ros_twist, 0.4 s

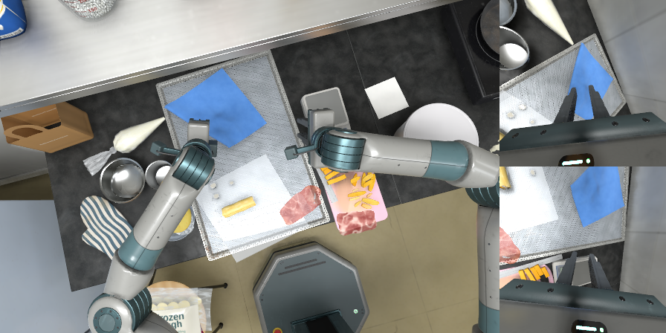R 738 -27 162, 41 3 -91, 90 -17 40, 30. L 807 242 140, 50 -4 -86, 81 -32 49, 30. Camera 588 154 965, 10 -2 -99, -25 -97 -1

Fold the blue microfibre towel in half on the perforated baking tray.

right_twist: {linear: {x: 0.060, y: 0.097, z: -0.075}, angular: {x: 0.86, y: -0.27, z: -1.28}}
right_gripper: {position: 0.030}
left_twist: {linear: {x: 0.205, y: -0.103, z: -0.051}, angular: {x: 0.95, y: -0.59, z: -1.29}}
left_gripper: {position: 0.030}
